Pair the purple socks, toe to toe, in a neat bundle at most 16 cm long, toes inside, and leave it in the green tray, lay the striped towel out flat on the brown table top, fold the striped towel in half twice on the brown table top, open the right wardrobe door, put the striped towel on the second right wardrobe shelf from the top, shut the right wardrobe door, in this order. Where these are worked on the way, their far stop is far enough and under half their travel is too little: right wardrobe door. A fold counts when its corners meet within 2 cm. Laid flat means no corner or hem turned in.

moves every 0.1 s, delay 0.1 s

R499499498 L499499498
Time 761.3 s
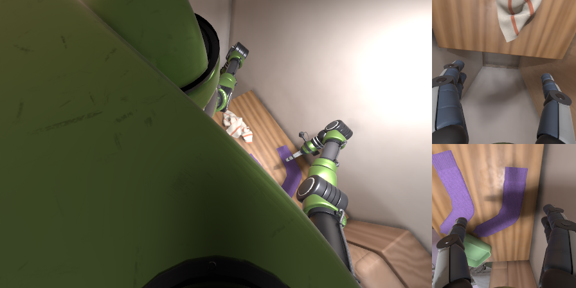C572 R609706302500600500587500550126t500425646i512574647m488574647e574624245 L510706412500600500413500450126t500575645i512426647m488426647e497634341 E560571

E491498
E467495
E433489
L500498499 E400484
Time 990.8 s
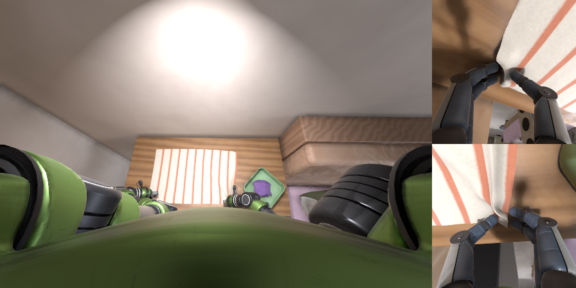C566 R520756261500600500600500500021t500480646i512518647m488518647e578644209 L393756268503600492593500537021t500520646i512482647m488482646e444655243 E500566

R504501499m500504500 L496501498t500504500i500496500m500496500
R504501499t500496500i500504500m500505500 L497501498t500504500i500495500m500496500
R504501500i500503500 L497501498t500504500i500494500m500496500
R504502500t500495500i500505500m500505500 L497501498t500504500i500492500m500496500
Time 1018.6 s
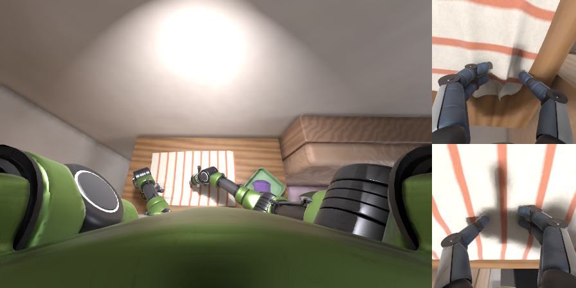C566 R469756290500600500600500508048t500466646i512532647m488532646e545655248 L401753272500600500503500400050t500534645i512467646m488467647e449654234 E500566

Rt500501500
Ri500502500 Li500501500m500501500
L501501499t500498500i500502500m500502500
L501503497t500490498i500508499m500508499
L501505496t500495500i500505500m500505500
L501506495501501500500t500500501i500501500m500501500
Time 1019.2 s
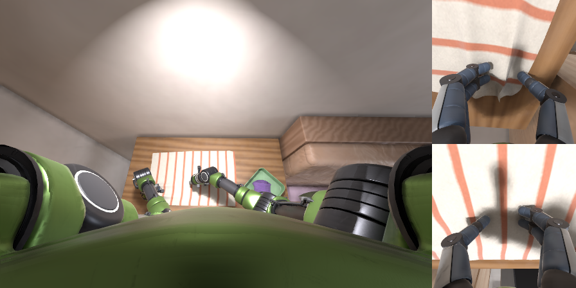C566 R469757290500600500600500508048t500467645i512532646m488532646e545655248 L401754271500600500503500400041t500529644i512471646m488471646e450654234 E500566

L501505496t500494499i500506499m500506499
Rt500499500 Lt500500501i500501500m500501500
Lt500493498i500505499m500505499
Lt500502501i500498501m500499501
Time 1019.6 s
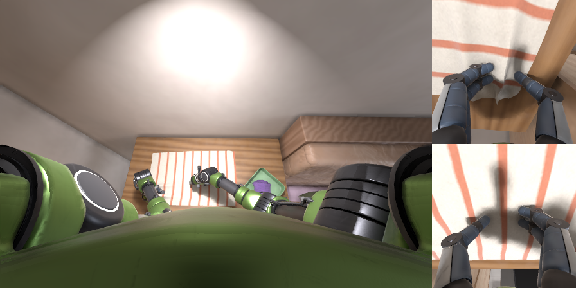C566 R469757290500600500600500508048t500467645i512532646m488532646e545655248 L401755271500600501502501400035t500526645i512475646m488474646e450654234 E500566

hold
Lm500498501
hold
Lt500501500
L500501499
Ri500501501 L500502499
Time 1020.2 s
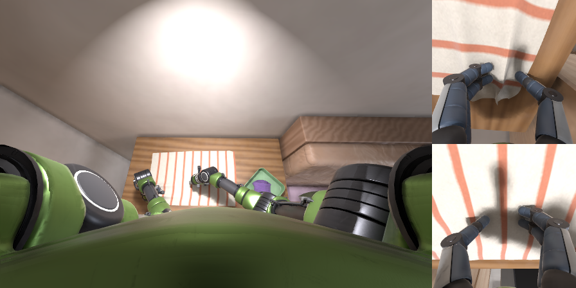C566 R469757290500600500600500508048t500467645i512532646m488532646e545655248 L401755270500600501502501400037t500528646i512473647m488474647e450654234 E500566

hold
L501502500
L501502500
Ri500502501 L501502500
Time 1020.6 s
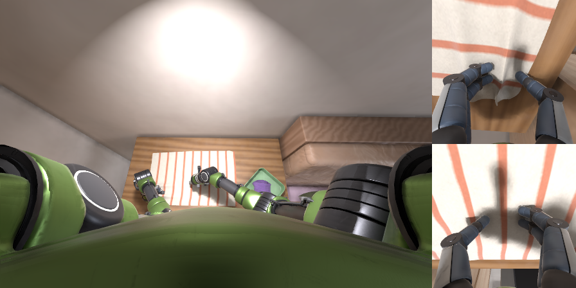C566 R469757290500600500600500508048t500467645i512532647m488532646e545655248 L401756270500600501502501400038t500528645i512473647m488474647e450654234 E500566

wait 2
Li500501500m500501500
Lt500496499i500503499m500503499
Lt500489497i500508498m500509498
Lt500483494i500513496m500513496
Lt500484495i500513497m500513497
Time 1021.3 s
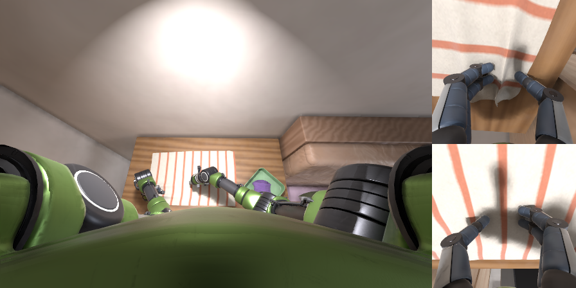C566 R469756290500600500600500508048t500466645i512532647m488532646e545655248 L401756271500600501502501400032t500525644i512476646m488476646e449654234 E500566

L500501499t500492498i500508498m500507498
Lt500512505i500492503m500491503
R501500499500500500500i500502500 L501499499
L501499500i500490503
